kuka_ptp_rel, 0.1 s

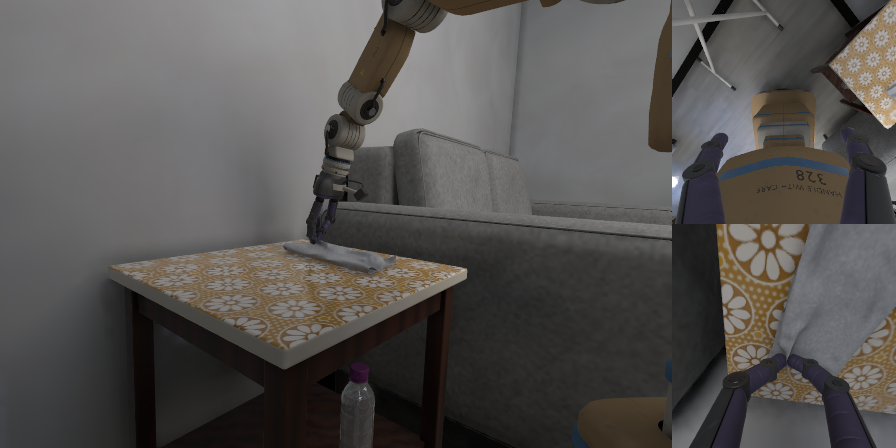R joints -49 123 -23 73 3 19 66, 352 -709 529, 21 -15 -97, 58 82 0, 0, tips 0 -5 147, 0 11 148. L joints 170 -11 -104 82 -67 71 -81, 284 -10 919, 0 0 -100, 0 -100 0, 126, tips 0 75 146, 0 -74 147. Torso joints 206. Camera 386 98 650, -9 -99 -11, -100 9 3

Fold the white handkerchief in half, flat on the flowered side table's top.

R: PTP_REL {A1 0.07, A2 0.00, A3 -0.06, A4 0.04, A5 0.00, A6 0.00, A7 -0.02}
